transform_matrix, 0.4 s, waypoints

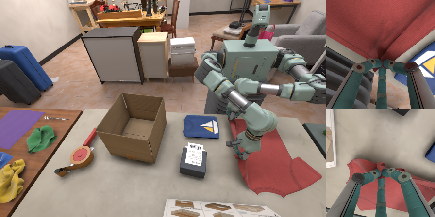R 608 -107 907, 5 0 -100, -97 22 -4, 2, tips 0 -7 147, 9 6 146, -7 6 146. L 327 -82 853, 0 0 -100, 92 -39 0, 4, tips 0 15 144, 8 0 145, -7 1 146. Base. Camera 965 -385 1561, -69 -13 -71, -12 99 -7
right matrix: -0.221 -0.974 0.046 0.608 -0.975 0.221 0.003 -0.107 -0.013 -0.044 -0.999 0.907; gripper: 0.002; thumb: 0.000 -0.007 0.147; index: 0.009 0.006 0.146; middle: -0.007 0.006 0.146
left matrix: 0.391 0.921 -0.001 0.327 0.921 -0.391 0.000 -0.082 0.000 0.000 -1.000 0.853; gripper: 0.004; thumb: 0.000 0.015 0.144; index: 0.008 0.000 0.145; middle: -0.007 0.001 0.146
base: 0.000 0.000 0.000

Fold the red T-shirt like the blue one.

right matrix: -0.220 -0.976 0.000 0.609 -0.976 0.220 0.003 -0.064 -0.003 0.001 -1.000 0.918; gripper: 0.034; thumb: 0.000 0.021 0.127; index: -0.023 -0.014 0.119; middle: 0.024 -0.013 0.118
left matrix: 0.391 0.920 0.001 0.327 0.920 -0.391 -0.003 -0.068 -0.002 0.002 -1.000 0.859; gripper: 0.026; thumb: 0.000 -0.004 0.132; index: -0.025 0.014 0.118; middle: 0.025 0.015 0.117
base: 0.000 0.001 0.000
